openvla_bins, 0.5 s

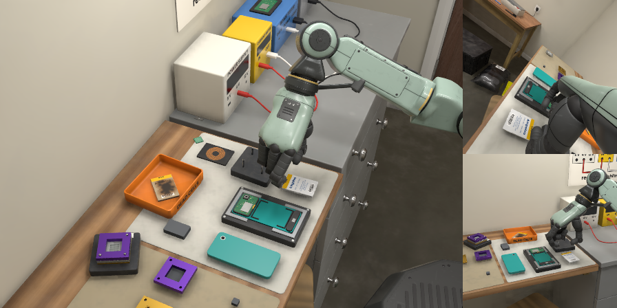R 110 37 1127, -1 74 68, -50 58 -64, 28, tips 22 24 129, 22 88 130, 8 53 90, -13 48 80. Base. Camera 835, 0 -74 -68

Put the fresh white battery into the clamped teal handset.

145 142 142 127 112 113 61 128 128 128 128 128 128 128 128 128 128 128 128 128 128 128
